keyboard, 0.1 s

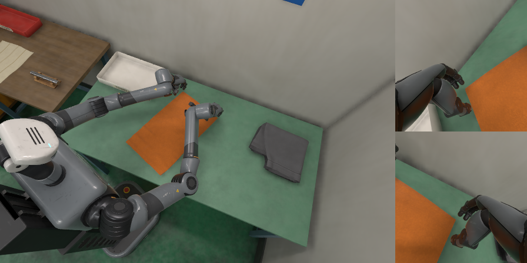R 155 1055 620, -1 100 1, 66 0 75, 49, tips 17 14 124, 26 79 125, 6 80 124, -16 80 121. L -33 1060 790, -2 100 -1, -64 -2 -76, 49, tips 17 -14 124, 27 -80 124, 6 -80 125, -16 -80 121. Base. Camera 1162, 7 90 44, 100 -8 0

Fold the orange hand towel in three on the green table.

R> a5 f2 s5 L> a4 f2 s5
